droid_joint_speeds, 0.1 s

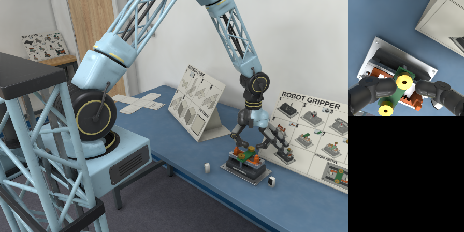R joints 11 41 -14 115 18 25 33, 606 -234 95, 1 -3 -100, 33 -94 3, 26, tips 0 -26 158, 30 124 157, 0 23 160, -30 125 157. Torso joints 579. Base. Camera -289 -628 717, 67 60 -44, 64 -77 -6

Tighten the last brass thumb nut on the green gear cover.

[-0.02, 0.00, 0.02, 0.01, -0.04, -0.04, -0.09, 0.83, 0.000, 0.000, 0.000, 0.000, 0.000, 0.000, 0.000, 0.000, 0.000, 0.000, 0.000, 0.000, 0.000, 0.000, 0.000, 0.00]
